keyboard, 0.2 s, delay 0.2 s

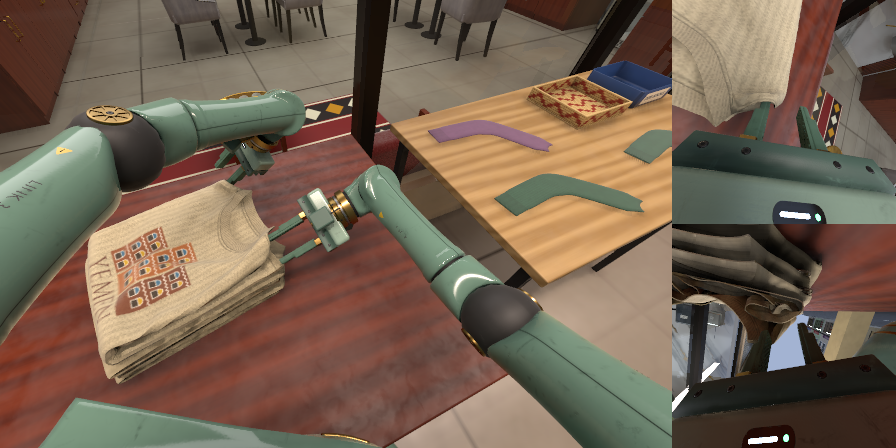R -105 445 292, -85 32 -41, 52 43 -74, 38. L -251 437 490, -72 70 -3, -50 -48 72, 38. Base. Head 8 52. Camera 556, 0 79 62, 100 0 0

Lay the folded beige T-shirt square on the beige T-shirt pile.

R> d11 r11 w5 i1 e2 l3 z4 L> d4 r15 w3 i1 e1 l3 z4
